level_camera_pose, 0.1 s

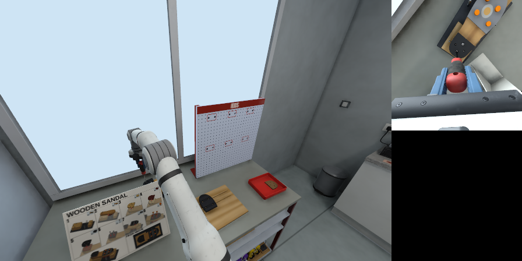R -340 566 657, 0 100 1, 98 1 -21, 31. Base. Camera 843, 0 43 90, 100 0 0
R415641414500600501598501479031 B500500500

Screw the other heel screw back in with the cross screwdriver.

R415639414500600501598501479022
